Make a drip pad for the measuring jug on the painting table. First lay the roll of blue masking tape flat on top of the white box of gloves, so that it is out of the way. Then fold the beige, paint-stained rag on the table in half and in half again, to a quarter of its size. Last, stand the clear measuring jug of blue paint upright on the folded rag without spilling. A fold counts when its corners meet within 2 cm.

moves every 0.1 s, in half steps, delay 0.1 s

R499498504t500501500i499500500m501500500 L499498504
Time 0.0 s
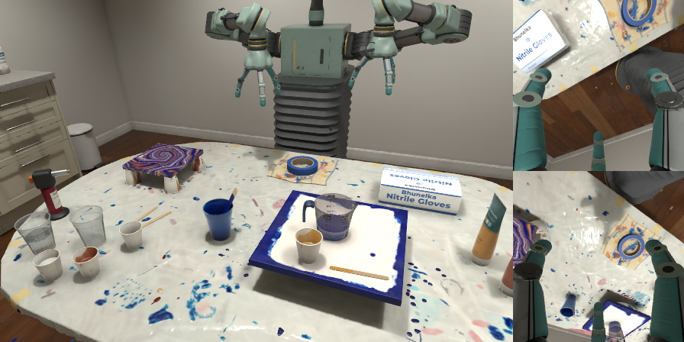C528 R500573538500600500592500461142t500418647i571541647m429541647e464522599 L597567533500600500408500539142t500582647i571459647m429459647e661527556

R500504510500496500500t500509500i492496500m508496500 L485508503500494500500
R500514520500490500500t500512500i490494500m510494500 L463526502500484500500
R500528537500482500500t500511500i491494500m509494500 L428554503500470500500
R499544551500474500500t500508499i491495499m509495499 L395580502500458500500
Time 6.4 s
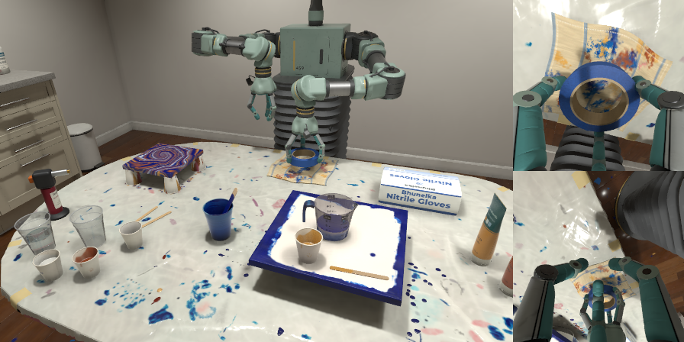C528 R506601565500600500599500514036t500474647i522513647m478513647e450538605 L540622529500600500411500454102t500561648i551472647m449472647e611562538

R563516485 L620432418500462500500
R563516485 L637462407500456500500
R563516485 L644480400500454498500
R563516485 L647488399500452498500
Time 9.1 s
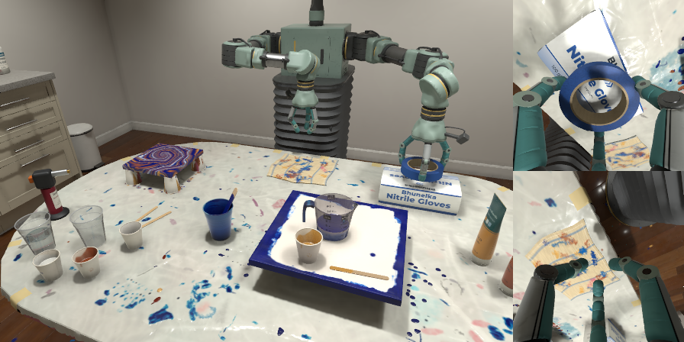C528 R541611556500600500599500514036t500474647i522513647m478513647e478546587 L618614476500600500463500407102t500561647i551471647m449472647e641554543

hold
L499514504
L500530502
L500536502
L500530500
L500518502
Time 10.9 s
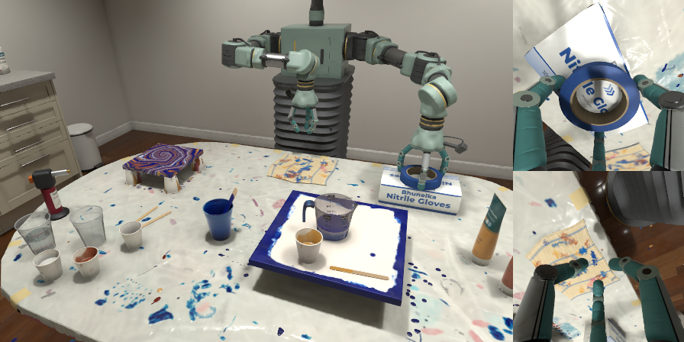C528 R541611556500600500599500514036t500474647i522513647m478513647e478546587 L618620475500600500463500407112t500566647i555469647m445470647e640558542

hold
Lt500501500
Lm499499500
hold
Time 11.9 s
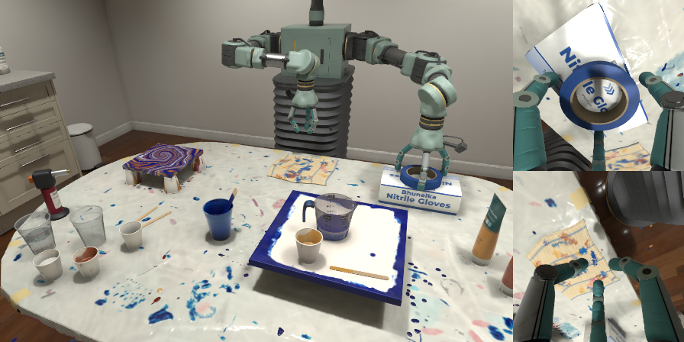C528 R541611556500600500599500514036t500474647i522513647m478513647e478546587 L618618475500600500463500407129t500573647i562465647m437464647e640557543

L499422504
L499436504
hold
hold
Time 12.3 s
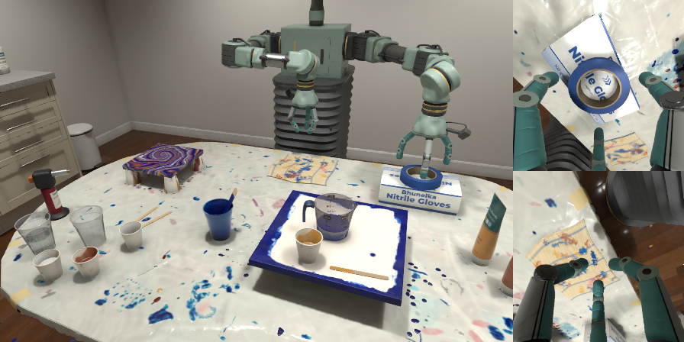C528 R541611556500600500599500514036t500474647i522513647m478513647e478546587 L618609475500600500463500407129t500573647i562464647m437464647e640551542

hold
hold
R500502502 L474494515t500495500i497501500m503501500
R502506500 L443492525t500487500i490505500m510505500
R504514499 L403490540
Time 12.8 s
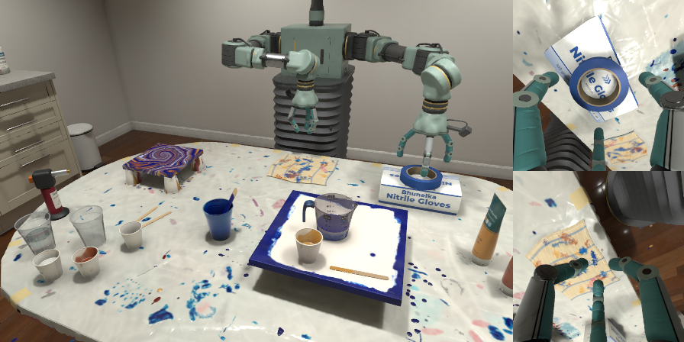C528 R541612556500600500599500514036t500474647i522513647m478513647e478546587 L616608475500600500463500407125t500570647i561465647m439465647e640551542

R507518497 L372490550t500492500i491505500m509505500
R509522496 L352494558t500496500i491505500m509505500
R509522496 L341500562t500497500i491505500m509505500
R509524496 L341510564t500495500i491506500m509505500
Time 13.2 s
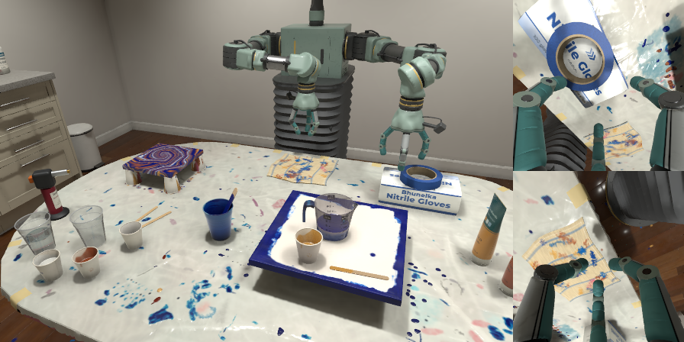C528 R543615555500600500599500514036t500474647i522513647m478513647e480549586 L598608482500600500463500407099t500559647i549472647m451472647e635552541

R509524496 L341520564t500493500i490506500m510505500e415532486
R509524496 L343532562t500492500i490506500m510506500
R509522496 L343538562t500492500i490506500m510506500
R509522498 L346544561t500492500i489506500m511506500
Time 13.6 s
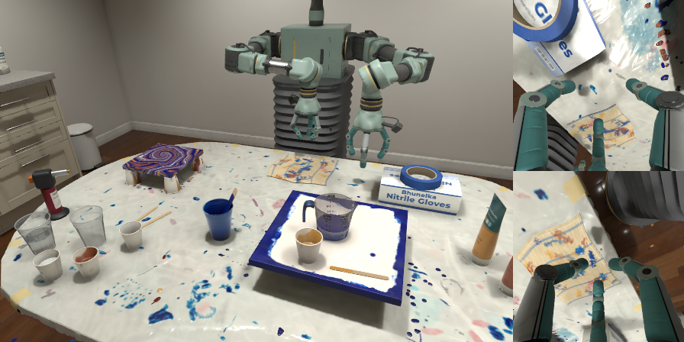C528 R544619554500600500599500514036t500474647i522513647m478513647e482551585 L574611490501600500463500407076t500551647i538478647m462478647e623556539

R509522498 L346546561t500489500i489506500m511506500
R509522498 L346546561t500488500i489506500m511507500
R509522496 L350546559t500488500i495503500m505503500
R509520496 L363542554t500487499i496502499m505503499
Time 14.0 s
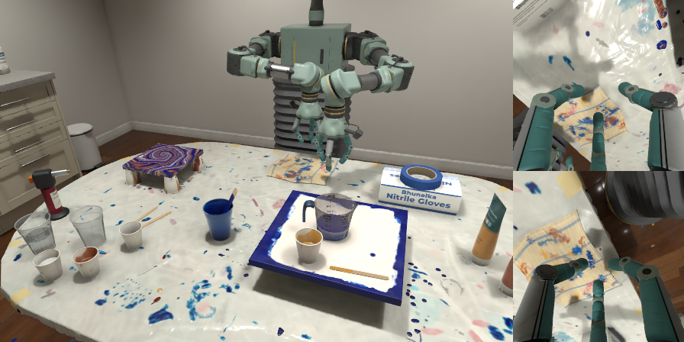C528 R546622554500600500599500514036t500474647i522513647m478513647e483554585 L550619499501600500463501407049t500538647i525485647m474485647e606561539

R507518497 L381536548500502502500t500497499i495503498m505503498
R504514499 L408528539t500491497i485509494m515509494
R504508501 L432520530t500498500i499500500m501500500
R502504500 L459510520t500492498i494504497m507504497
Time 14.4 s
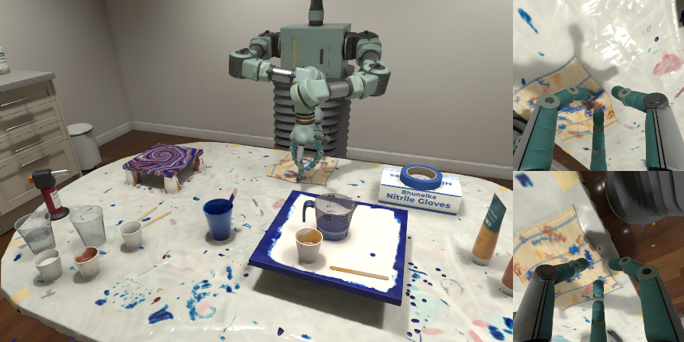C528 R547625553500600500599500514036t500474647i522513647m478513647e485556584 L532625505500600501462501407028t500528645i516491644m483491644e592565541

Lt500501502i507496503m493496503
Lt500500501m495497502
hold
hold
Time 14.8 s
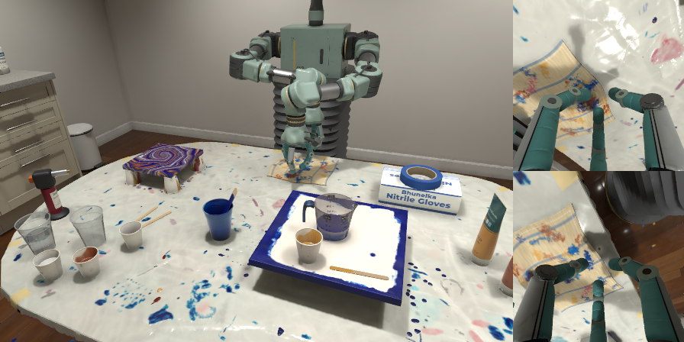C528 R547626553500600500599500514036t500474647i522513647m478513647e485556584 L528626506500600500462500407034t500526646i521488646m479488646e590565542

hold
L500496502
hold
hold
L502498502
L502498502
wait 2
R500530502 L500530502
R500560502 L500560502
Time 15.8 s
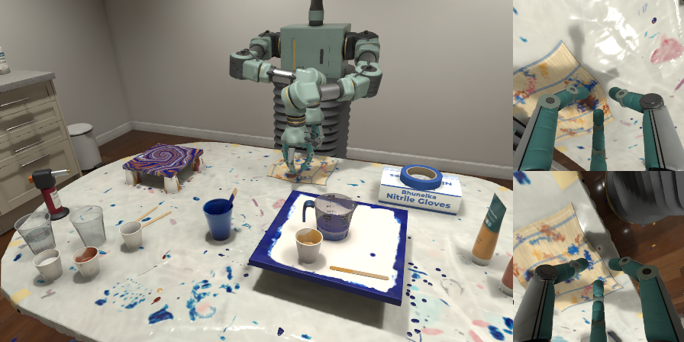C528 R547626553500600500599500514036t500474647i522513647m478513647e485556584 L528626506500600500462500408036t500526646i522487647m478487647e590565542

R501572504502498500500 L500572502498498500500
R502560502 L500560502
R502538502 L500538502
R500520502 L499522504
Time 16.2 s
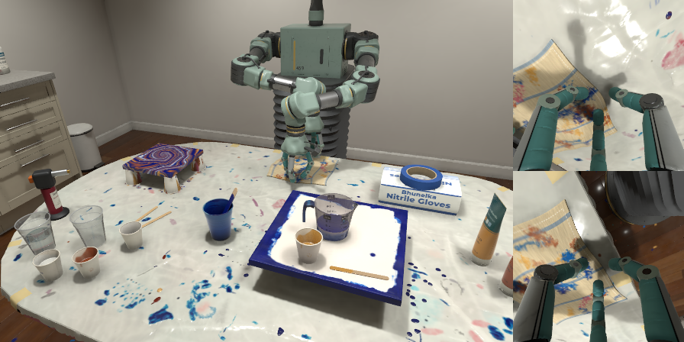C528 R547636553500600501599500514036t500474647i522513647m478513647e486563585 L528636506500600500463500407036t500526646i522487647m478487647e588571543

R499510504 L499510504500500500500
hold
Rm500501500
hold
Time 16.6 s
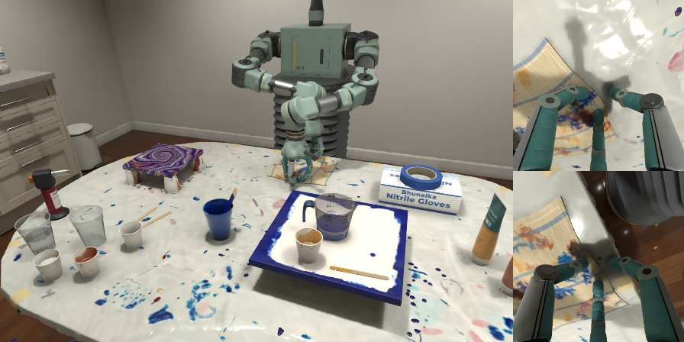C528 R547637552500600500599500515036t500474647i522513647m477512647e487564585 L528638506500600500463500407036t500526646i522488646m478487646e588572544

hold
Rt500505500i495497500m504498500 L501500504t500496500i496502500m504502500
R498502502 L503500507
R496502499 Lt500496500i496502500m504502500
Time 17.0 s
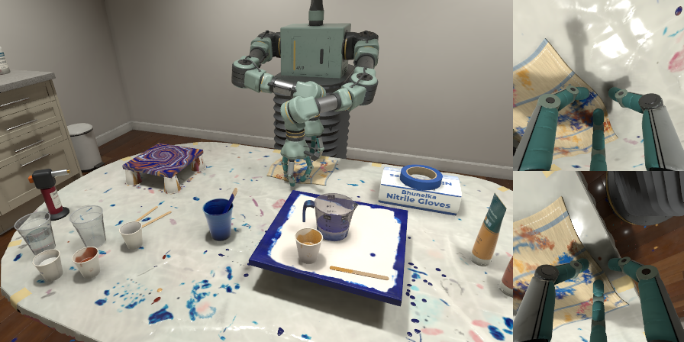C528 R547637552500600500599500515030t500477646i519511647m480511646e487564585 L528638506500600500463500407031t500523646i520489646m480488646e588572544

R497504497t500505500i495497500m504498500 L504500509t500496500i496502500m504503500
R497502495i495497500m504498500 L504500509t500496500i496502500m504503500
R497502495t500504501 L504500509t500496500
Rt500504501i495497500m503498501 L505500507t500496500i497502500m504502500
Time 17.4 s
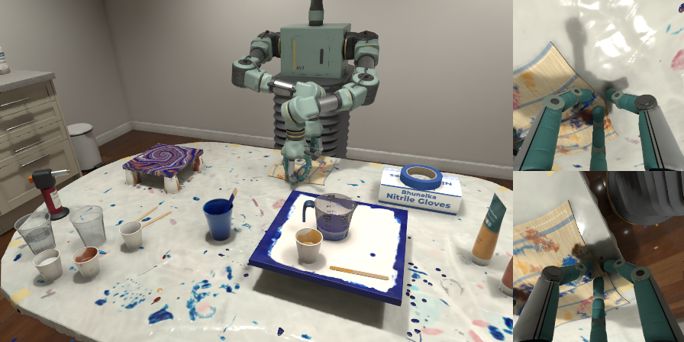C528 R547638552500600501599500515019t500483646i514508647m484509646e487564585 L528638507500600500463500407020t500519646i516491646m485491646e589572543

Rt500504501i495497500m503498501 L503500507t500496500i497502500m504502500
Rt500504500m503498500 Lt500496500i497501500
R500504502t500505500i495497500m504497500 Lt500496501i497501501m504502501
Rt500505500i495497500m504497500 Lt500496501i497501501
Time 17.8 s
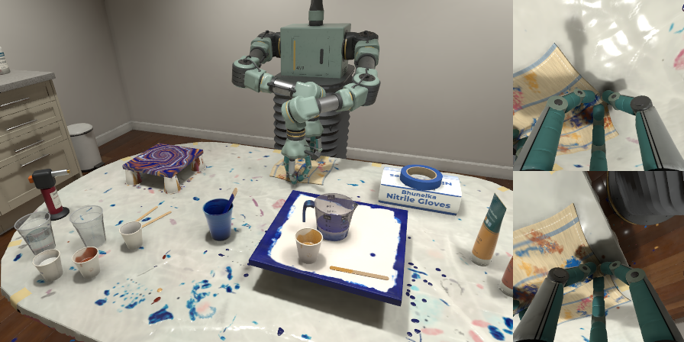C528 R546638551500600500599500515008t500489646i509506647m488507646e487564585 L529638508500600500463500407011t500514647i512493646m489494646e590572543

Rt500504500m504498500 Lt500495500i497501501m504502501
Rt500505500i495497499m504498500 Lt500494499i496502500m505503500
Rt500500499i494496499m505497500 Lt500494500i496502500m505503500
Ri497498499 Lt500495500i495503500m505504500
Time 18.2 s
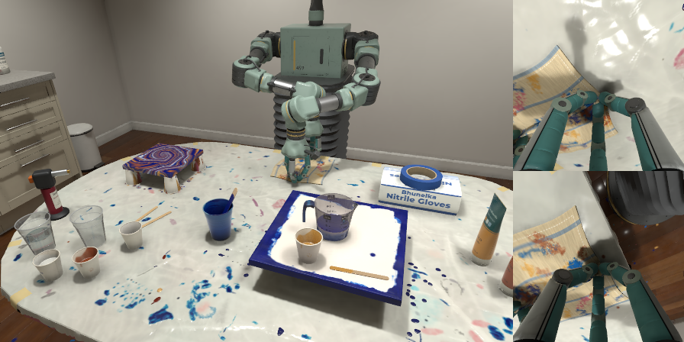C528 R546637551500600500599500515003t500491647i508505648m491505648e487564584 L529637508500600500463500407004t500509647i510494647m493495647e590572543

Rt500500499i498499498m504498499 Lt500494499m501501499
Rt500512495i487493491m512494492 Lt500496498i497502498m503503498
R497502503t500520490i476487483m522488484 L502502500t500486493i485509491m516510490
R497488503500502500500t500526484i469483474m529484475 L500488502t500478487i476515482m526516481
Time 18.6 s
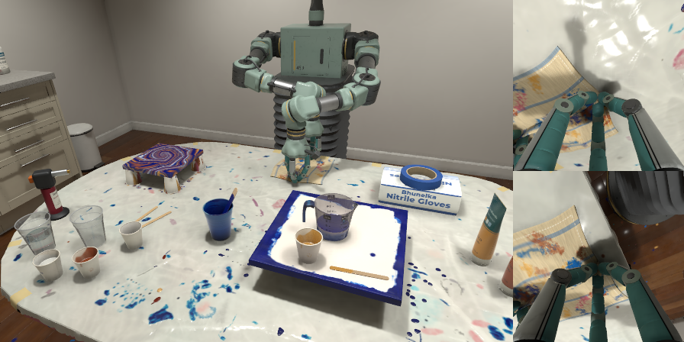C528 R547637551500600500599500515002t500491647i507504647m492504647e487564585 L529637508500600500463500407002t500508648i509494648m493495648e589572543

R499468504m529484476 L502466502t500473482i470518474m531519473
R504432501498502498500 L506432499498500498500i469518475
R513400499497502495500 L513398499499502496500t500475483m530518474
R533386491493502486500 L533384491495502487500
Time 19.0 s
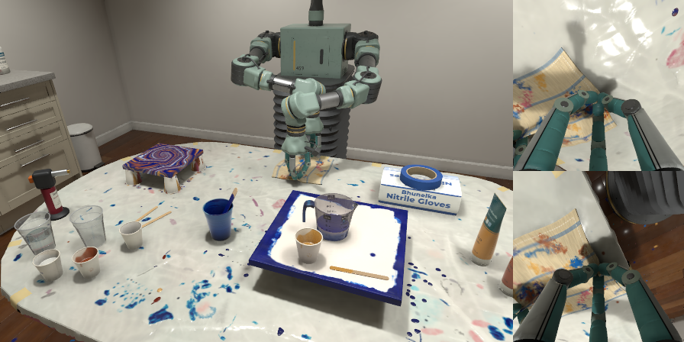C528 R547630550501600500599499514001t500492646i507504647m492505647e486559584 L529630507501600500463500407000t500506647i509496647m494496647e591568542

R553392483489500475500 L555388481491500476500
R578416470485500466500 L578414470485500466500
R597440460484500460500 L597440460482500459500
R610464454483500457500 L610464454481500457500
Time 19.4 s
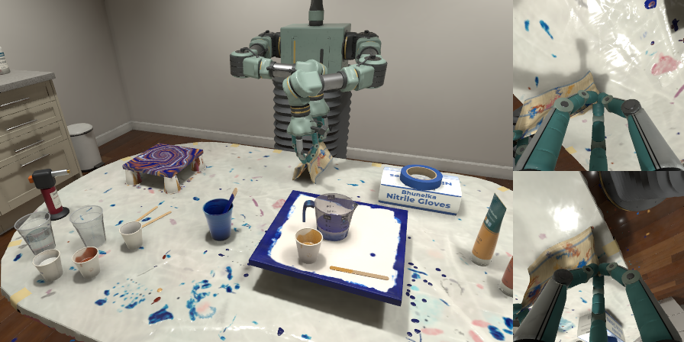C528 R557616547515599494598486514001t500492646i507504647m492505647e487555584 L539616503515599494462500407000t500506647i509496647m494496647e593555540

R615480453483500457500 L617480454483500457500
R601490461484500462500 L603488459484500462500
R583494469486500470500 L583492469488500469500
R551494480490500479500 L553494481492500480500
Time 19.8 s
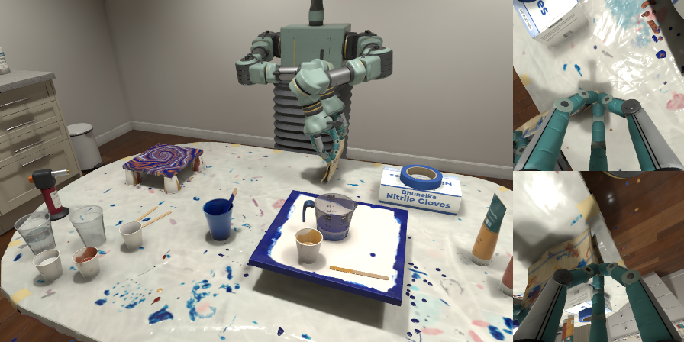C528 R574614540535593486593467516001t500492646i507504647m492505647e493563583 L557614496535593486462500407000t500506647i509496647m494497647e597549539

L526494491494500489500
hold
hold
hold
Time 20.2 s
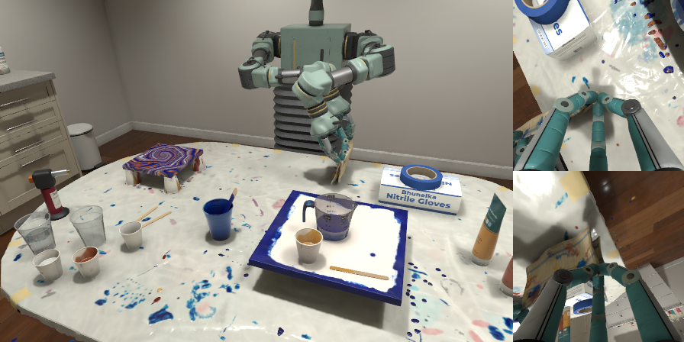C528 R578614538539591484591463517001t500492646i507504647m492505647e494565583 L560613495539591484462500407000t500506647i509496647m494497647e598549539

hold
hold
hold
hold
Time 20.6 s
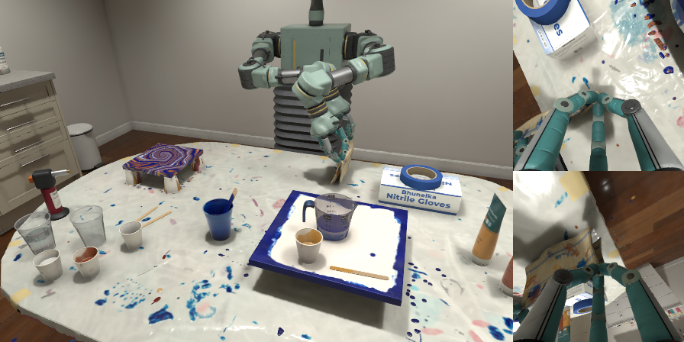C528 R578614538539591484591463517001t500492646i507504647m492505647e494565583 L560613495539590484462500407000t500506647i509496647m494497647e598549539

hold
hold
R481502510 L481502512
R461508520 L461508520
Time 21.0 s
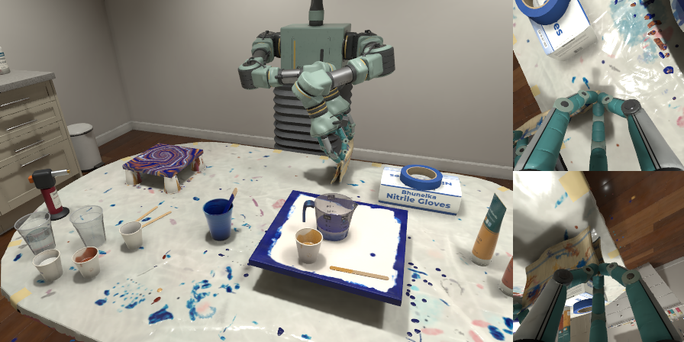C528 R577614538539591484591463517001t500492646i507504647m492505647e494565583 L560613495539590484462500407000t500506647i509496647m494497647e597549539

R434518533 L434518533
R415526541 L413526540
R404534545 L404532547
R402540546 L400538546
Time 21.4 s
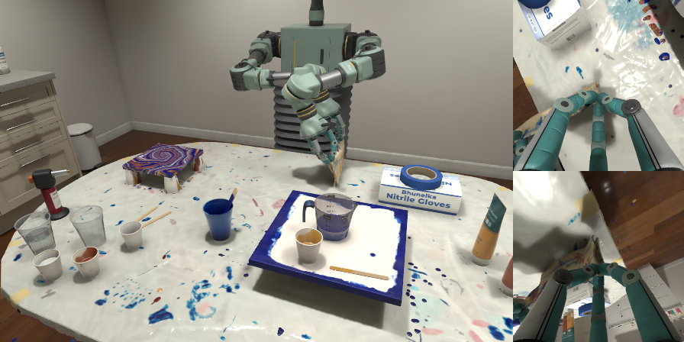C528 R566617543540590484591463517001t500492646i507504647m492505647e482568587 L549617500540590484462500407000t500506647i509496647m494497647e587551541

R404546545 L402546546
R407554543 L406554545
R409560544 L409558544
R409562542500500502500 L411562542500500502500
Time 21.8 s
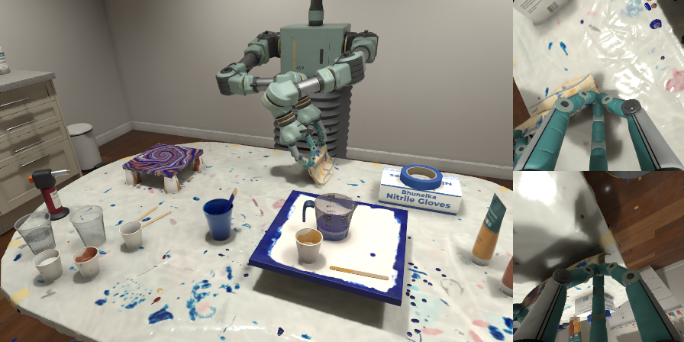C528 R552625549540590484591463517001t500492646i507504647m492505647e468574594 L534625506540590484462500407000t500506647i509496647m494497647e572558547

R409560542503500505500 L409560542501500504500
R411554540504500509500 L409554542502500509500
R421542536505500513500 L420542540505500513500
R434528533507500516500 L435528535507500516500
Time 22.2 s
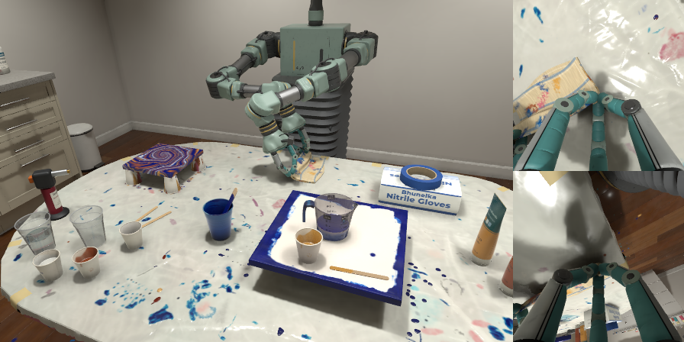C528 R538634554537592485593466516001t500492646i507504647m492505647e458577602 L519634511537592485463500407000t500506647i509496647m494497647e555565559

R449516526507500516500 L453516527505500515500e429518571
R463508519505500513500 L469508522505500515500e434514568
R477504511504500509500 L484502515e452510551
L495498511e471506530
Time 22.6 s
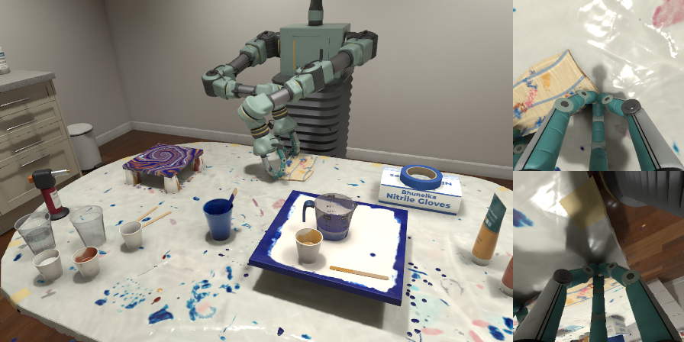C528 R530637558530595488595472515001t500492646i507504647m492505647e455575604 L512637514530595489463501407000t500506647i509496647m494497647e545567569

Le490504510
hold
hold
hold
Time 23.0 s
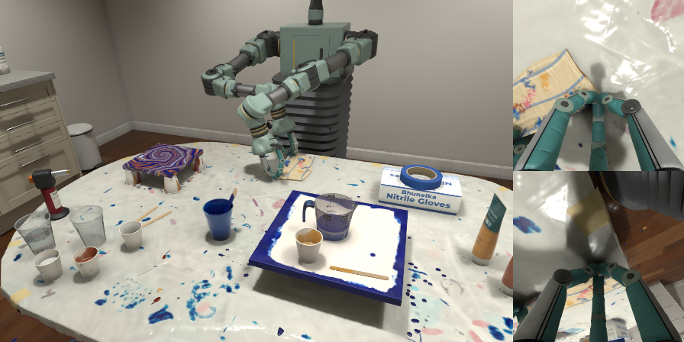C528 R530637558529595488595473515001t500492646i507504647m492505647e455575604 L511637515529595488463500407000t500506647i509496647m494497647e543568571

hold
R502496502
hold
Rt500520487i473485478m525485479 L507496506500500500500t500479486i473515479m526515478e520494476
Rt500505494i489494490m511494490 Lt500495494i488506490m510506490e517496479
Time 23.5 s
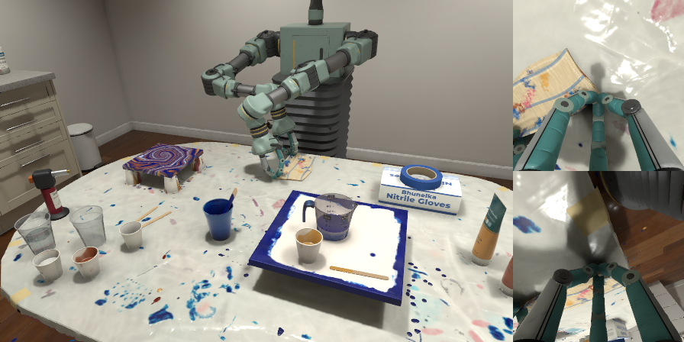C528 R529637558529595488595473515001t500492646i507504647m492505647e455575604 L511637515529595488463500407000t500506647i509496647m494497647e543568572

R500496502t500488499i508505498m493504498 L505492505t500515500i506495498m491495498
R499496504t500482501i515509500m486508500 L504492509t500519500i513491500m483490500e518492481
R495488505t500481502i518511501m484510502 L504488511t500520501i515490501m481488502e517486477
R492472507t500489502i512507502m489507502 L504482509t500510500i511493502m487492502e519484480
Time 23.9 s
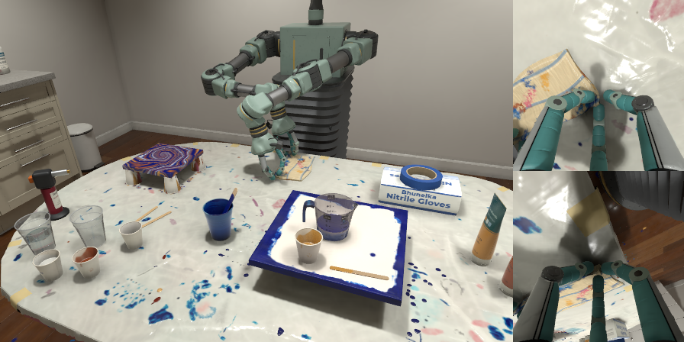C528 R529636558529595488595473515027t500478646i518511646m481510646e455574605 L510636515529595488463500407029t500524647i519489646m481490646e546566568

R483458502499490506500t500492501i505503501m496503501 L505470505502498502500t500503500i504497501m495497501e522472474
R474446496499470512500t500498500 L509452504503496507500t500499500m500499500
R468446489500452520500t500501500i499500500 L522446501504490511500i499501500m501500500
R469456481500438527500t500503500 L546450496504486517500
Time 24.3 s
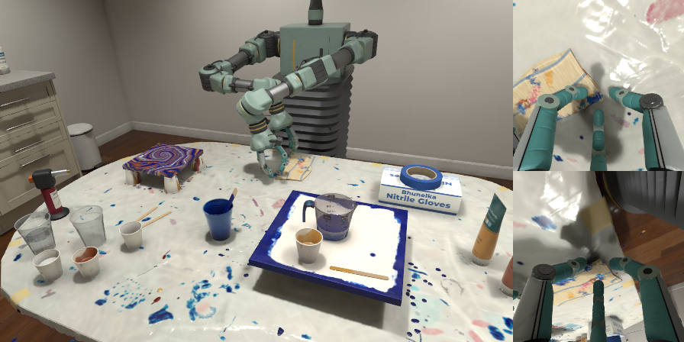C528 R525630558526596491594477526039t500472647i523513647m477513647e453568604 L510631515527596489464500407037t500526647i523486647m477486647e552559561

R472466478500432529500 L568462490506482522500
R475472474501426533500 L583470487509480526500
R473474472501420533500 L589474485508476528500
R474476470499416533500 L593474486510476531500
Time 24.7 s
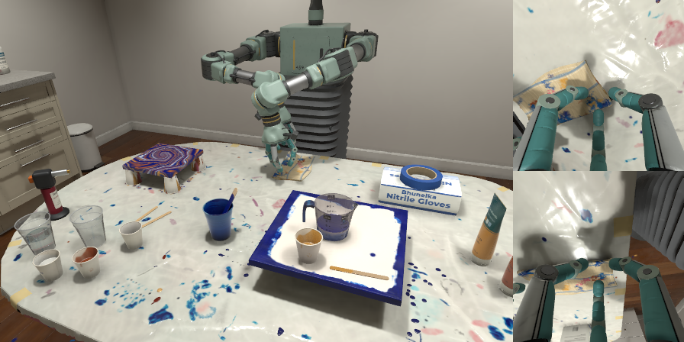C528 R521626554512599498581491559037t500474647i523513647m477513647e458556598 L521627513516599495474499403036t500526647i523487647m477487647e573551546

R474480468498414526500 L594474490508474530500
R477486462498412518500 L593478506507470526500
R480490459498410510500 L586482527504466519500
R483494455499408504500 L578488548504464511500
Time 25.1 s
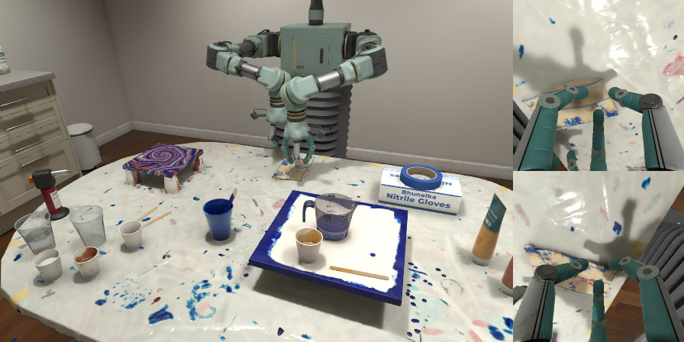C528 R517623549501600500547500588036t500474647i523513647m477513647e464548593 L534624513502600499489499401036t500526647i523487647m477487647e598549539

R485496456498410502500e521490488 L568492562503464505500e592512489
R487496458498418500500e526488485 L556494563502468502500
R489498465498430500500e523492487 L546498559502472500500
R492498472500446500500e523496487 L535498546500480500500
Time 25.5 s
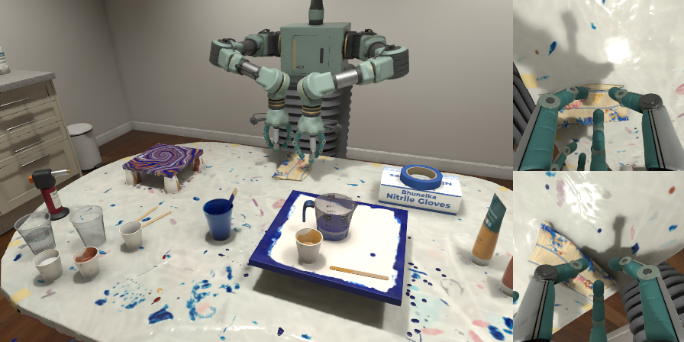C528 R515623542501600500504500600036t500474647i523513647m477513647e468545592 L544623522500600500507500400036t500526647i523487647m477487647e611551538

R494498480500460500500e516500491 L525498536500484498500
Re512504492 L516496522
R497496497498486500500
L503498507
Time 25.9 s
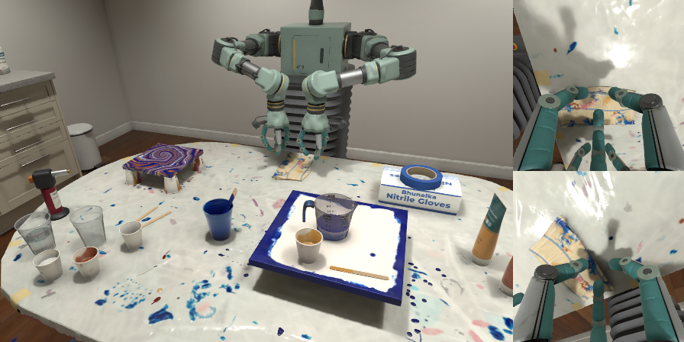C528 R514623539500600500487500599036t500474647i523513647m477513647e470545591 L547623526500600500514500401036t500526647i523487647m477487647e615551538

R500498502
R500498502
hold
R503502503 L497502505502500502500
R513522507499498496500 L488520518504498509500
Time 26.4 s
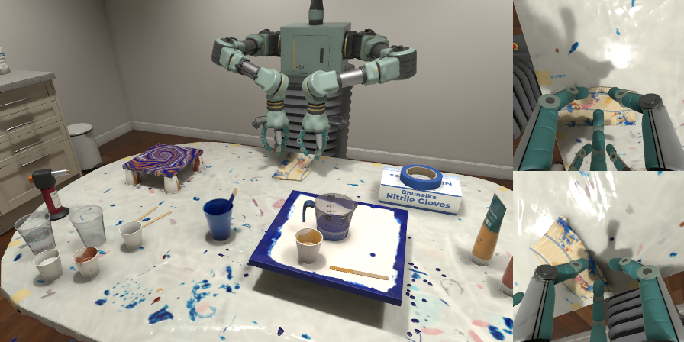C528 R514623539501600499486501599036t500474647i523513647m477513647e469545591 L547623526500600500514500401036t500526647i523487647m477487647e615551538

R525544509498496491500 L477540530507496516500
R528564510496496491500 L473560537508494520500
R527570510496496491500 L474568533506494520500
R517558508 L482558525
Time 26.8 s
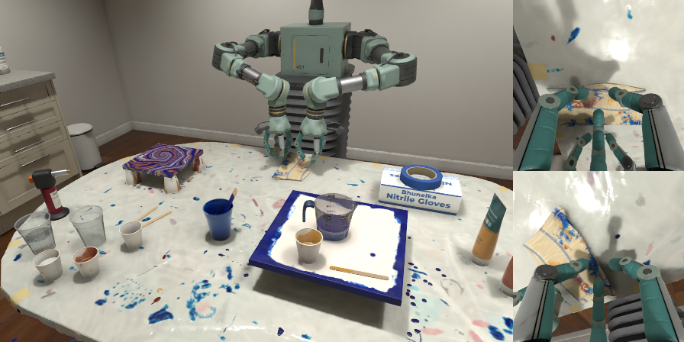C528 R518631540505600498484502599036t500474647i523513647m477513647e469551591 L543631530492600504516505401036t500526647i523487647m477487647e617559538

R511542506 L491544514
R503526503 L496526507
R501516504 L497516503
hold
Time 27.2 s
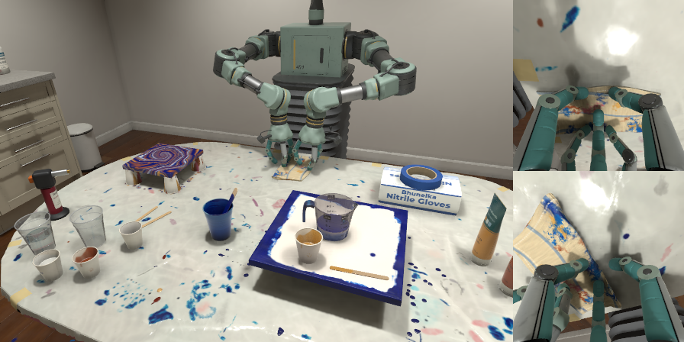C528 R519637540506600498483503599036t500474647i522513646m477513647e470556591 L542637532488599504517506402036t500526647i523487647m477487647e617564539

hold
L500500502
Li500499500
hold
Ri501500501 Li501499500
Rt500505500i497498501m505497500 Lt500495500i497502500m504502500
R502502500 L499502504
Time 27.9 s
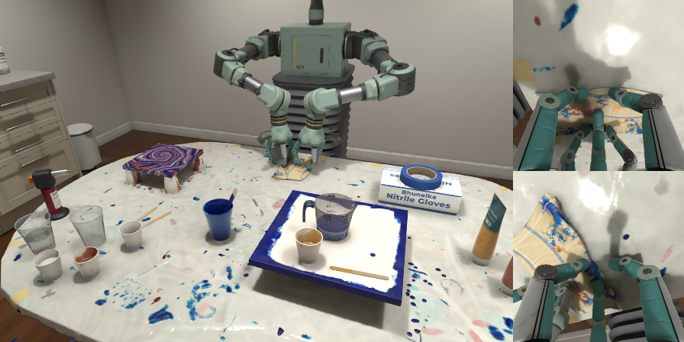C528 R519637540506600498483503599036t500474647i522513646m477513647e470556590 L542637532488599504517506402036t500526647i522487646m477487647e617564539

R504504501t500505500m505497500 L499504504t500495500m504503500
R506504499t500505500i496498500m505497500 L497504503t500495500i497502501m504503500
R508504500t500505500i496497500m505497500 Lt500495500i497502501m504503500
R508504500t500505500m505497500 L497504503t500496500i497502501m505502500
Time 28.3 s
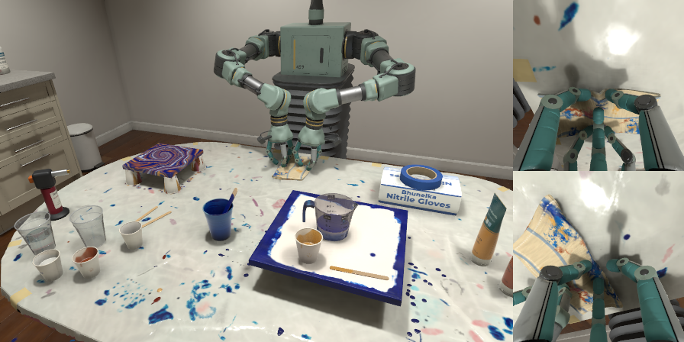C528 R519637540506600498483503599023t500481647i518511646m483510647e471556590 L542637532488599504517506402024t500518646i517490646m482490647e617564539

R506504501t500505500i497498501m504497500 Lt500496500i497502500m505502500
Rt500505500i497498501m504497500 L500506502t500496501i497502501m505502500
R502504502t500505500i497498500m504497500 Lt500496501i497502501m505503500
R502506502t500505500i496498500m504497500 Lt500496501i497502501m505503500
